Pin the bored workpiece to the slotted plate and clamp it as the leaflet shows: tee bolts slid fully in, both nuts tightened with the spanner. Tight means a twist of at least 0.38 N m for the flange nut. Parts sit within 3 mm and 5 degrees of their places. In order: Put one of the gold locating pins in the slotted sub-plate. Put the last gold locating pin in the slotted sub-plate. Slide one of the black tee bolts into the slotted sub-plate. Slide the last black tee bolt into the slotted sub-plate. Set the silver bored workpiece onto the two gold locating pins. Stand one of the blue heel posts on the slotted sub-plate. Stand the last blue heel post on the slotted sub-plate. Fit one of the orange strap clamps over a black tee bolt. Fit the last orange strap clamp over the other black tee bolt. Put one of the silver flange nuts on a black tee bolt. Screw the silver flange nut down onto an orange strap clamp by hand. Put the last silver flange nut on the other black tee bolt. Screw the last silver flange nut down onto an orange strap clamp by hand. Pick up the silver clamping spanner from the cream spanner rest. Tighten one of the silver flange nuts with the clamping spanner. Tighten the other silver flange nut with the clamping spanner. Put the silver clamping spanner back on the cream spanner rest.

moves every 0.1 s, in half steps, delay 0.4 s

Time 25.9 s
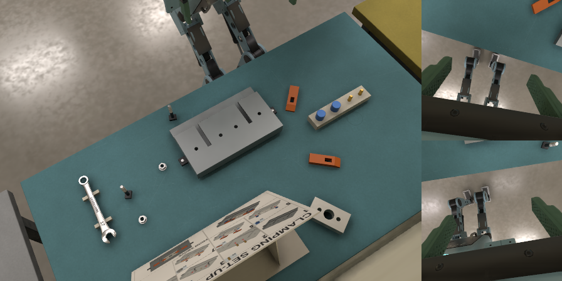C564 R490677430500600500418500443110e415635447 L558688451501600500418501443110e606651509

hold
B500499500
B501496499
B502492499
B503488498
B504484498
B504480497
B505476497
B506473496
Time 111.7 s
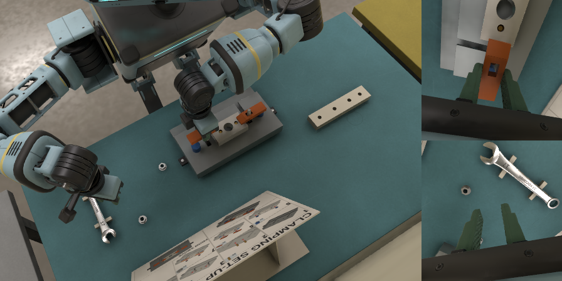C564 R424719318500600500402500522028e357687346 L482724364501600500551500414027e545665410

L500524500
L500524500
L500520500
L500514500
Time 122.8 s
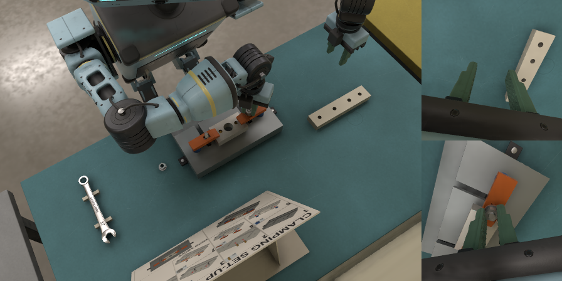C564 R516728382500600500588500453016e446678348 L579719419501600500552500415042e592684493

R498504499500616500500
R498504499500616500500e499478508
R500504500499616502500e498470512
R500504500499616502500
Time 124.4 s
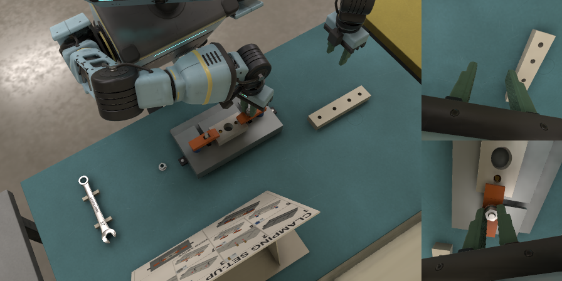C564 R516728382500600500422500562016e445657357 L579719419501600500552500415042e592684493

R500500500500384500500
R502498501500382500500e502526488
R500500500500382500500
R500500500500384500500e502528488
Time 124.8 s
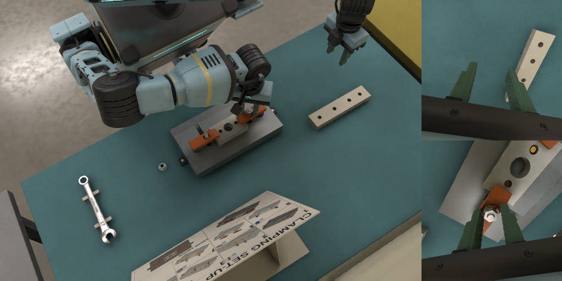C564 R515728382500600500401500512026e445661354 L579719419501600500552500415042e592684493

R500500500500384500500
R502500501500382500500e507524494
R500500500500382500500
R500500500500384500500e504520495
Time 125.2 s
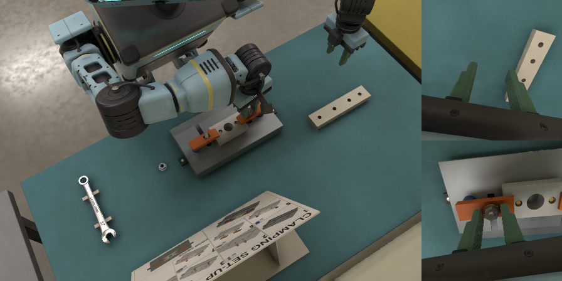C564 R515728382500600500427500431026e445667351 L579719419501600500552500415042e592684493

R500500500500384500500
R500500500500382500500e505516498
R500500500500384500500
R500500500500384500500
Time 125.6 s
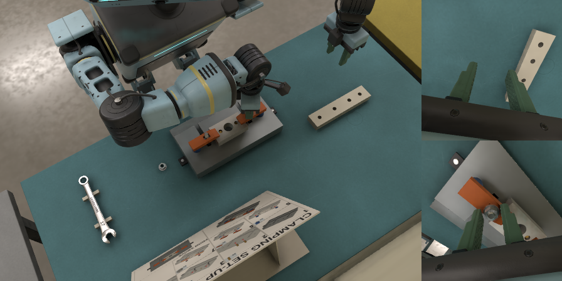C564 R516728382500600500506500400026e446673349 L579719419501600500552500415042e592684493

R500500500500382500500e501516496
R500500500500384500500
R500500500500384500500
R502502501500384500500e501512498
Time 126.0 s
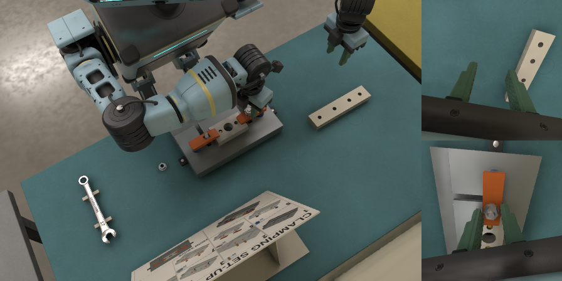C564 R515728382500600500580500440026e446677348 L579719419501600500552500415042e592684493

R500500500500382500500
R500498500500384500500
R500500500500384500500e503514499
R500502500500390500486
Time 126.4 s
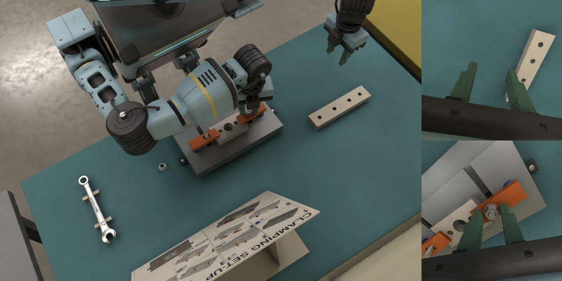C564 R515728382499600501597500523026e447681348 L579719419501600500552500415042e592684493

R500500500501430498500
hold
hold
hold
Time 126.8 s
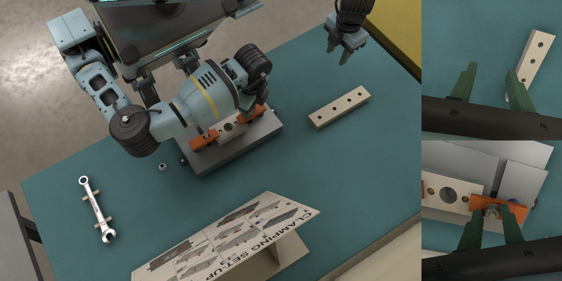C564 R515728382499600500545500589026e448684348 L579719419501600500552500415042e592684493

hold
R500500500499548502500e497490501
R500500500499596502500
R500500500500614500500
R500500500500616500500e494484500
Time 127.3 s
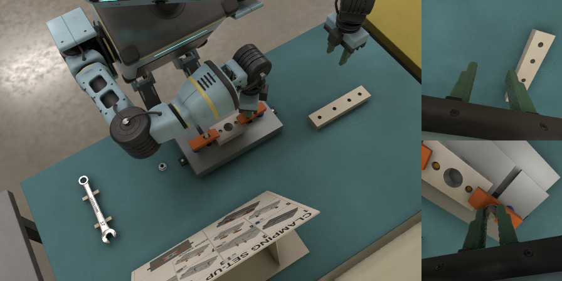C564 R515728382500600500516500599016e448685347 L579719419501600500552500415042e592684493

R500500500500618500500
R500500500499618502500
R500500500499618502500e497480503
R500500500500616500500
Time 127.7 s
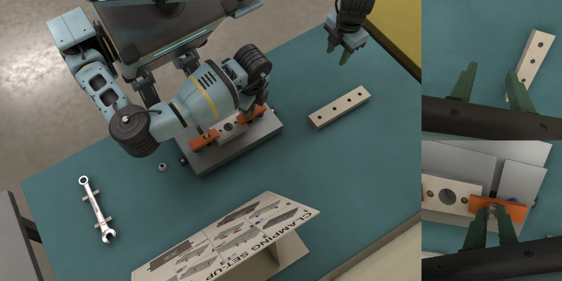C564 R515728382500600500566500575016e448684347 L579719419501600500552500415042e592684493

R500500500500616500500
R500500500500616500500e495482502
R500500500500616500500
R500500500500618500500e498478506
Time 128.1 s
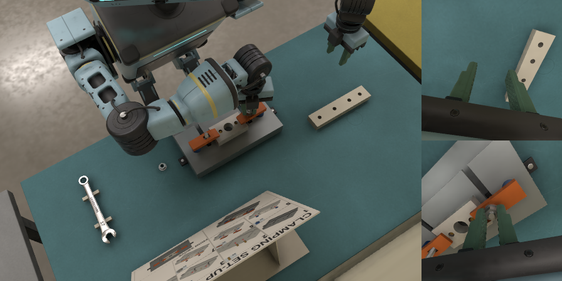C564 R516728382500600500600500497016e447680348 L579719419501600500552500415042e592684493

R500500500500618500500
R500500500500616500500e497474508
R500502500500616500500
R500502500499616502500
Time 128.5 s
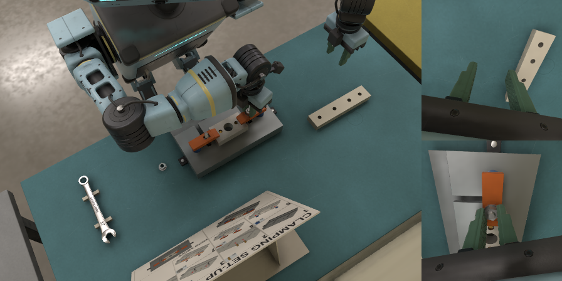C564 R515728382500600500562500422016e446676348 L579719419501600500552500415042e592684493

R500502500499616502500e498474510
R498502499500616500500
R498502499500618500500
R499502497500618500500e497470514
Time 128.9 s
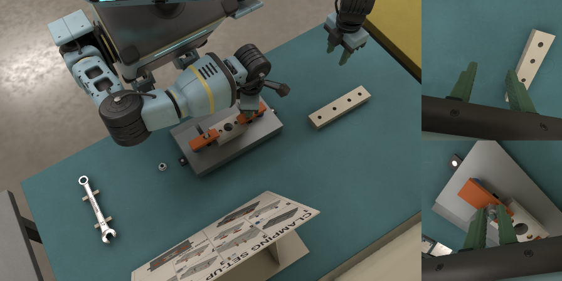C564 R516728382500600500480500402016e446671350 L579719419501600500552500415042e592684493

R499502497499616502500
R498502499499616502500
R498502499499616502500e499468519
R498502499499610502500
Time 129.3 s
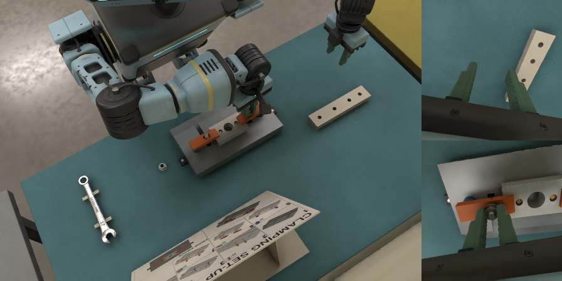C564 R516728382500600500412500453016e445666352 L579719419501600500552500415042e592684493

R498502499499570502500
R498502499498518499510
R498502499500454500500
R500500500500406500500e503524486
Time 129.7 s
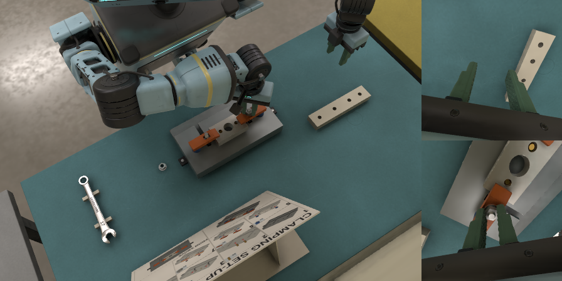C564 R516728382500600500407500537016e445659355 L579719419501600500552500415042e592684493

R503500499500386500500
R502500501500384500500
R500500500500384500500e503528486
R500500500500384500500
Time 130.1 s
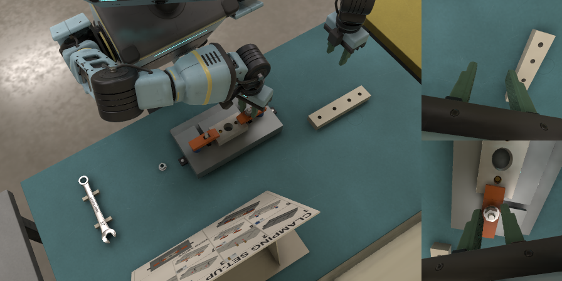C564 R515728382500600500414500551026e444659356 L579719419501600500552500415042e592684493

R500498500500382500500e503524491
R500500500500382500500
R500500500500384500500e503526491
R500500500500382500500
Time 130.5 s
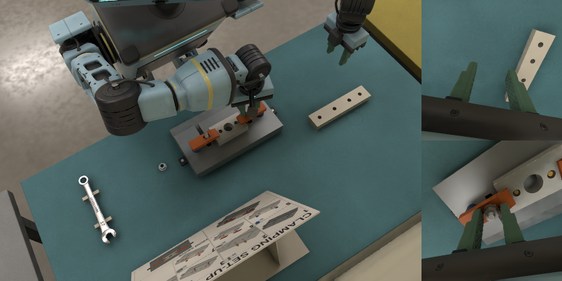C564 R515728382500600500405500469026e445665352 L579719419501600500552500415042e592684493

R500500500500382500500e502518494
R500500500500384500500
R500500500500384500500
R500500500500382500500e504522495
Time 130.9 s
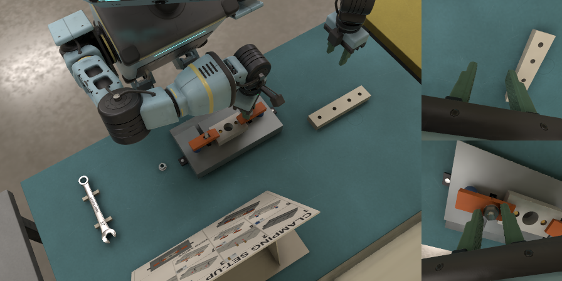C564 R515728382500600500463500407026e445671350 L579719419501600500552500415042e592684493

R502500501500384500500
R500500500498384499500e506512500
R500500500500382500500
R500500500500382500500
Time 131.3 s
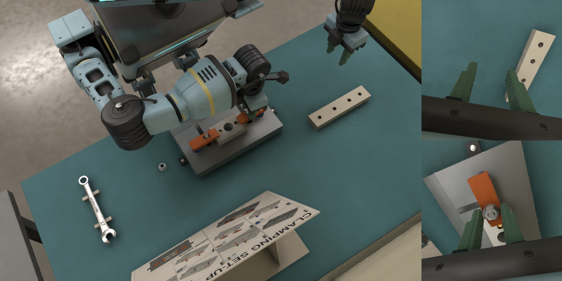C564 R515728382500600500547500412026e446676348 L579719419501600500552500415042e592684493

R500500500500384500500e504512500
R500500500500384500500
R500500500500384500500
R500502500500382500500e504514500
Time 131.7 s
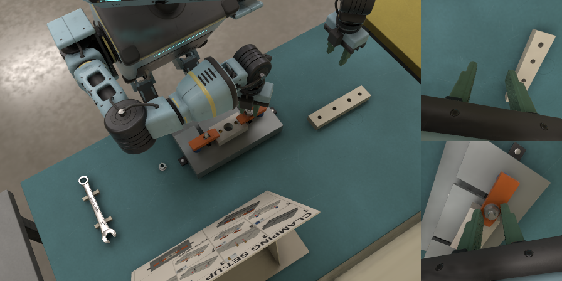C564 R515728382500600500598500480026e447680348 L579719419501600500552500415042e592684493

R500500500500382500500
R500500500500392500486
R500500500500432500500
R500500500500476500500
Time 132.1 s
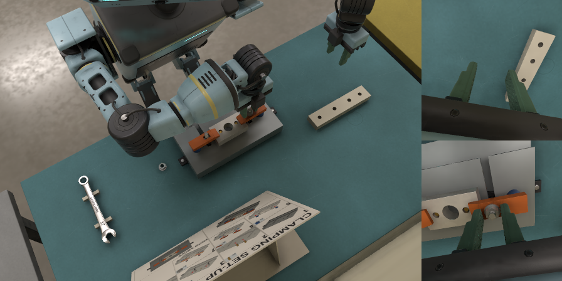C564 R515728382499600500579500562026e448683347 L579719419501600500552500415042e592684493

hold
hold
hold
R500500500500548500500e498488499
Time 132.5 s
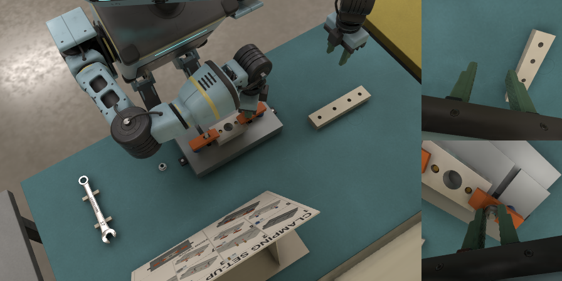C564 R515728382499600500518500598016e448686347 L579719419501600500552500415042e592684493

R500500500500596500500
R500500500501616498500e496484500
R500500500500616500500
R500500500500616500500
R500500500498618499500e496484500
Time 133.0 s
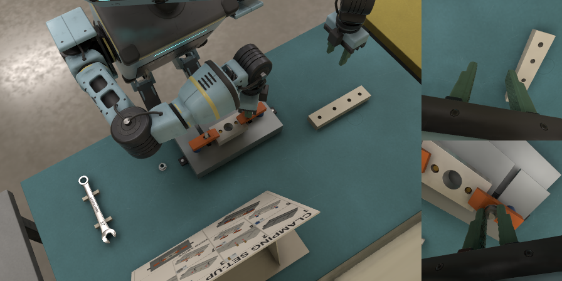C564 R515728382499600500529500596016e448685347 L579719419501600500552500415042e592684493

R500500500498618499500
R501502498500616500500e497480503
R501502498500616500500
R500502500500618500500
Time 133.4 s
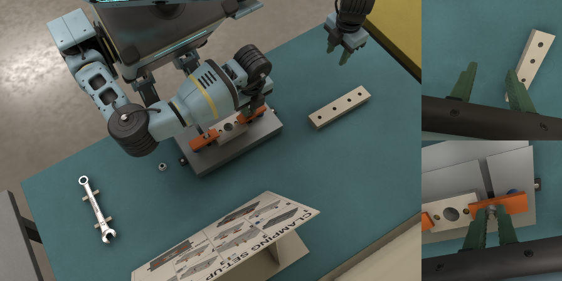C564 R515728382499600501592500540016e447683347 L579719419501600500552500415042e592685493

R500502500500616500500e498476506
R500502500500616500500
R500502500499616502500
R500502500499616502500e500482506
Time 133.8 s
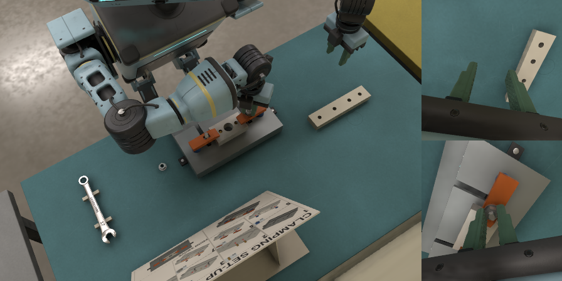C564 R515728382500600500589500455016e447679348 L579719419501600500552500415042e592684493

R498502499500616500500
R498502499500618500500e499476508
R499502497500618500500
R500502500499616502500e500472513
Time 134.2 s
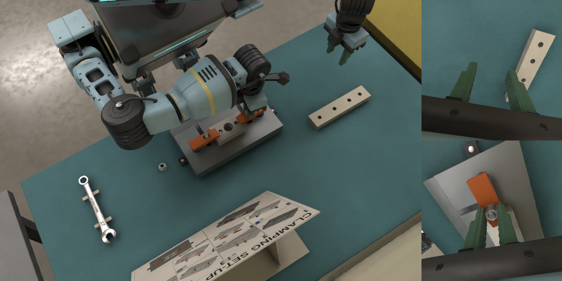C564 R516728382500600500523500403016e446674349 L579719419501600500552500415042e592684493

R498502499499616502500
R498502499499616502500
R498502499500618500500e499470515
R498502499499618502500
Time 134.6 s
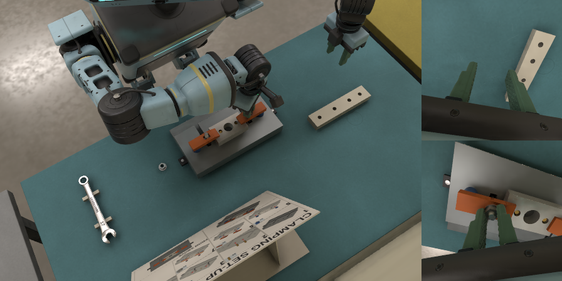C564 R516728382500600500440500420016e445670350 L579719419501600500552500415042e592684493

R498502499499616502500
R498502499499608502500e502472518
R498502499499568502500
R498502499499516502510
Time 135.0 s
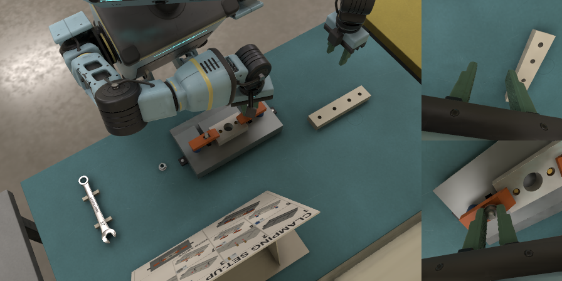C564 R516728382500600500400500494016e445664353 L579719419501600500552500415042e592684493

R500502500500456500500
R501502498500408500500e501524485
R500500500500386500500
R502498501500382500500e501528485
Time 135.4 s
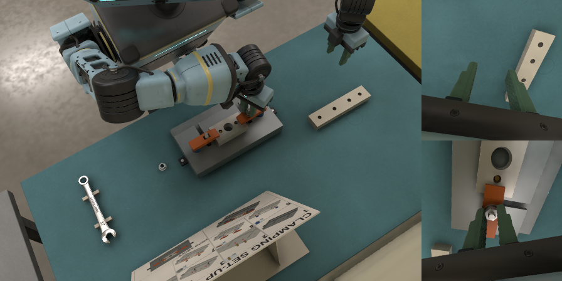C564 R516728382500600500421500562016e445658356 L579719419501600500552500415042e592684493

R500500500500384500500
R500500500500384500500e500526487
R500500500500384500500
R502500501500384500500e502526490
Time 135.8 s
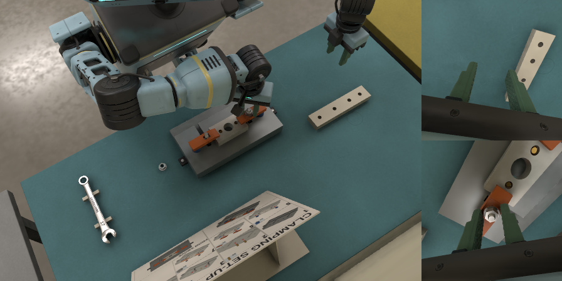C564 R515729382500600500401500511026e445663353 L579719419501600500552500415042e592684493

R500500500500384500500
R500500500500382500500e501522492
R500500500500384500500
R500500500500384500500e502520494
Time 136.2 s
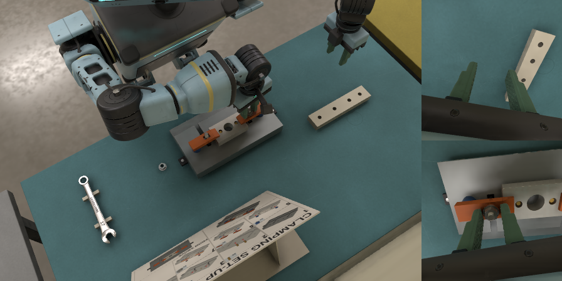C564 R515729382500600499427500431026e445669351 L579719419501600500552500415042e592684493

R502500501500382500500
R500500500499384502500e505518498
R500500500500384500500
R500500500500384500500e501516496
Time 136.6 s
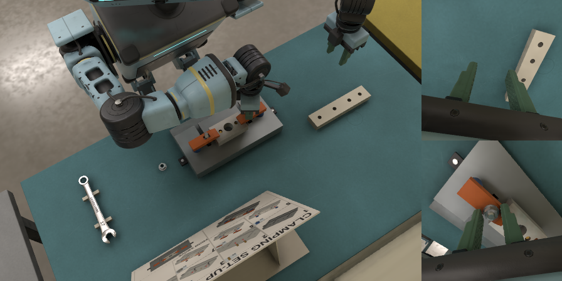C564 R515729382500600500506500400026e446674349 L579719419501600500552500415042e592684493

R500500500500384500500
R500500500500382500500e506514500
R500500500500382500500
R500500500500384500500e501512498
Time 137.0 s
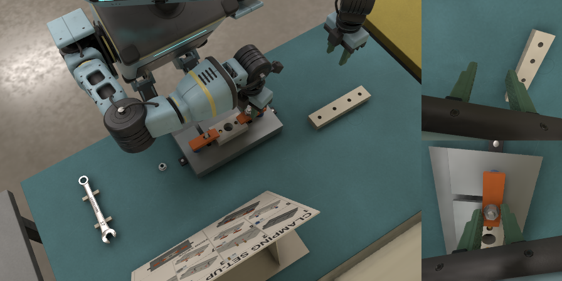C564 R515729382500600500580500440026e447679348 L579719419501600500552500415042e592684493

R500500500500384500500
R500500500500384500500
R500500500500384500500e503512499
R500500500500392500486
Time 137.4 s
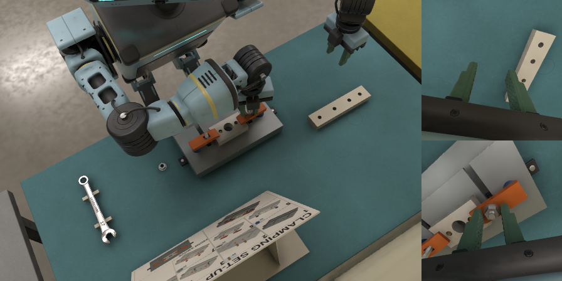C564 R515729382500600500597500523026e447682347 L579719419501600500552500415042e592684493

R500500500500432500500
R500500500500476500500
hold
hold
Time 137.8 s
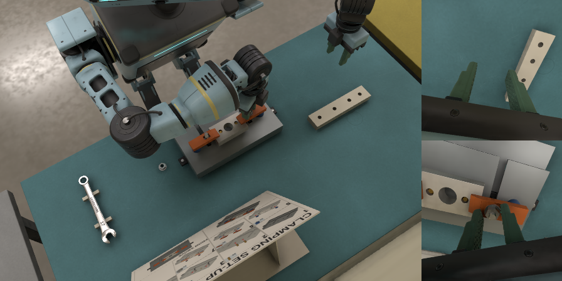C564 R515729382499600500545500589026e448685347 L579719419501600500552500415042e592684493

hold
R500500500500548500500e499492497
R500500500500596500500
R500500500500616500500e496484500
R500500500500616500500
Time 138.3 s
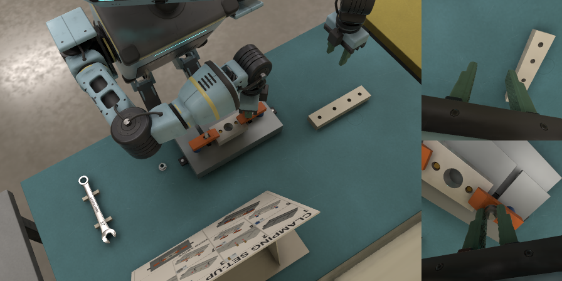C564 R515729382499600500516500599016e448686347 L579719419501600500552500415042e592684493

R500500500498618499500
R500502500498616499500e496486500
R501500498500616500500
R501500498500616500500e495478502
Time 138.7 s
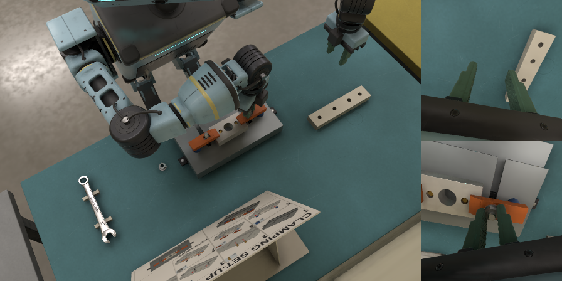C564 R515729382499600500566500575016e448684347 L579719419501600500552500415042e592684493

R500502500500616500500
R500502500498618499500
R500502500499618502500e498478506
R501502498499616502500
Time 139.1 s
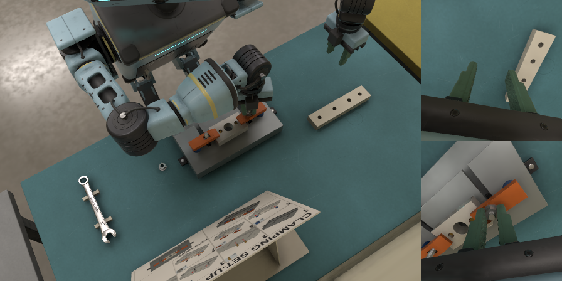C564 R515729382500600501600500497016e447681347 L579719419501600500552500415042e592684493

R500502500500616500500
R500502500498616499500
R500502500500618500500e497474508
R501502498500618500500
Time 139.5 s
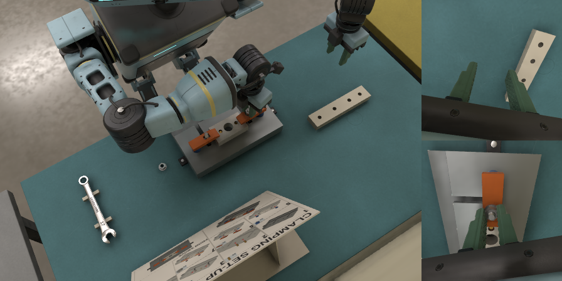C564 R515729382500600500562500421016e446677348 L579719419501600500552500415042e592684493

R499502497499616502500
R498502499499616502500e498474510
R498502499497618501500
R498502499497616501500
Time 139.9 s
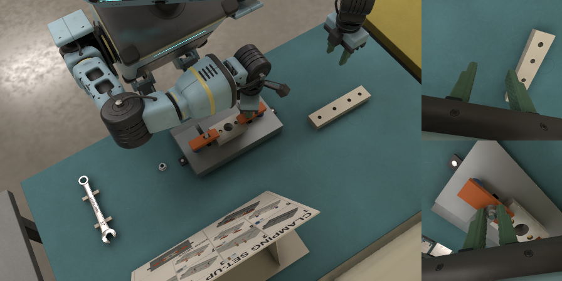C564 R516729382500600500480500402016e446673349 L579719419501600500552500415042e592684493

R498502499500616500500e500474513
R498502499500616500500
R498502499499616502500e500470517
R498502499499610502500
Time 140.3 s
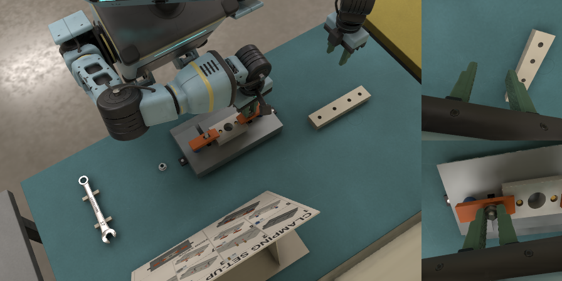C564 R516729382500600500412500453016e445667351 L579719419501600500552500415042e592684493

R498502499499568502500
R498502499500518500510
R500502500500458500500e501508496
R500500500500410500500
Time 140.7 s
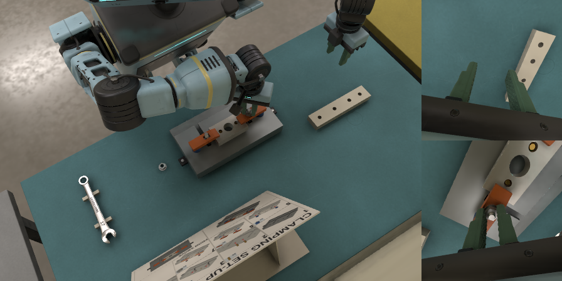C564 R516729382500600500407500537016e445661354 L579719419501600500552500415042e592684493

R500500500500390500500
R500500500500388500500e503528486
R502500501500388500500
R502500501500388500500e505524491
